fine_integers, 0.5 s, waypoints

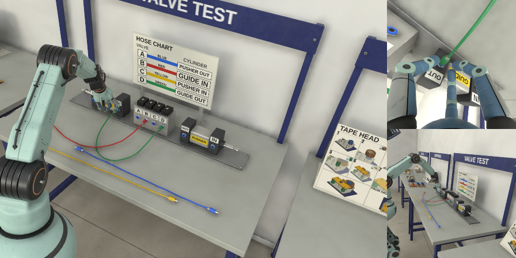R 635 206 95, 41 1 -91, -16 98 -7, 21, tips 0 -34 147, 8 5 146, -10 6 147. Base. Camera -435 -690 1032, 74 30 -60, 45 -89 11
63510,20582,9523,-2380,27108,-433,2091,0,-3372,14691,837,511,14627,-1000,633,14686,0,0,0

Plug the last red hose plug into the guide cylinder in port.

59625,24450,11119,-4405,27146,741,2069,0,-3363,14694,820,486,14686,-1024,615,14635,13,0,-1
